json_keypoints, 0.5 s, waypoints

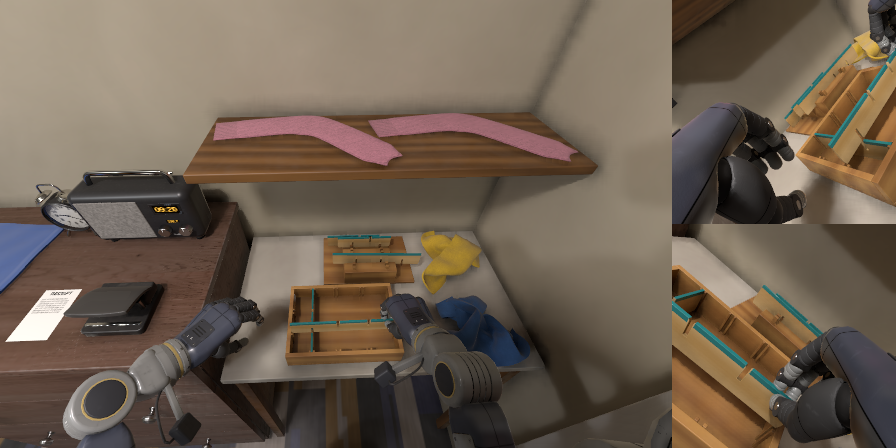R 396 -135 889, 30 10 -95, 93 18 31, 0, tips 16 44 122, 20 57 125, 4 54 124, -12 51 121, -28 54 109. L 369 152 937, 37 -29 -88, -70 54 -47, 29, tips 15 -25 124, 21 -69 125, 4 -69 125, -12 -70 122, -28 -72 109. Base. Head -3 44. Camera 113 -4 1474, 71 -4 -70, -5 -100 0
{"right": {"points": [360.4, -146.9, 1003.2, 386.9, -136.9, 886.2, 405.5, -133.3, 892.4], "thumb": [16.5, 43.9, 121.6], "index": [20.4, 57.0, 125.1], "middle": [3.7, 54.4, 123.8], "ring": [-12.1, 51.1, 121.1], "little": [-27.6, 54.4, 109.5]}, "left": {"points": [323.8, 186.8, 1042.9, 351.4, 165.3, 925.5, 385.6, 138.8, 948.6], "thumb": [15.1, -25.0, 124.1], "index": [21.0, -69.1, 125.2], "middle": [4.1, -69.0, 125.3], "ring": [-12.5, -70.0, 121.7], "little": [-27.7, -71.8, 109.2]}, "base": [0.0, 0.0, 0.000], "head": [-0.054, 0.774]}

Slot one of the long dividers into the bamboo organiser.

{"right": {"points": [362.0, -146.8, 1001.1, 388.5, -136.7, 884.1, 407.1, -133.1, 890.4], "thumb": [12.7, 71.2, 106.4], "index": [19.5, 32.7, 112.7], "middle": [4.7, 44.2, 117.7], "ring": [-11.8, 48.7, 119.6], "little": [-27.5, 55.3, 109.5]}, "left": {"points": [323.6, 187.3, 1042.5, 351.3, 165.7, 925.2, 385.6, 139.1, 948.6], "thumb": [15.2, -24.7, 124.1], "index": [21.0, -69.3, 125.2], "middle": [4.1, -68.9, 125.4], "ring": [-12.5, -69.9, 121.7], "little": [-27.6, -71.7, 109.2]}}
